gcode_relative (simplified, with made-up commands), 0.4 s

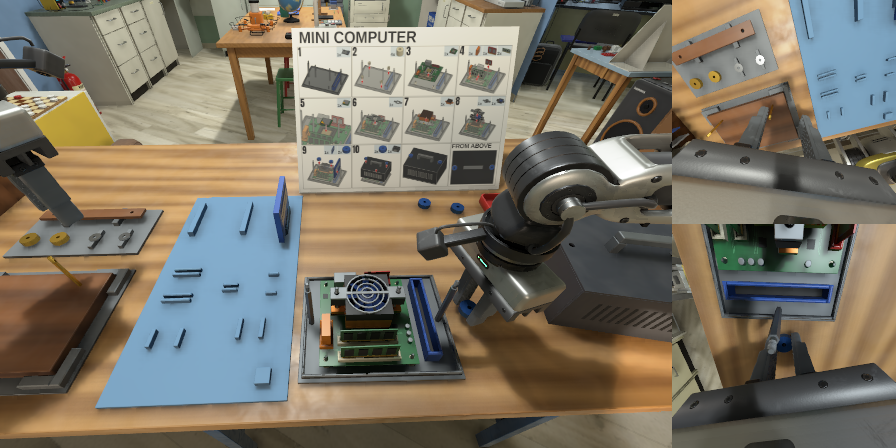R 298 -206 22, 0 0 -100, 98 19 0, 21. L 409 300 147, -1 0 -100, -57 -82 0, 44. Base. Head -6 45. Camera 121 -8 370, 71 -7 -70, -10 -100 0

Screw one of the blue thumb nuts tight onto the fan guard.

T1 G91 G1 X2.2 Y9.5 Z77.1 A0.1 B-0.1 C7.6 S0.4
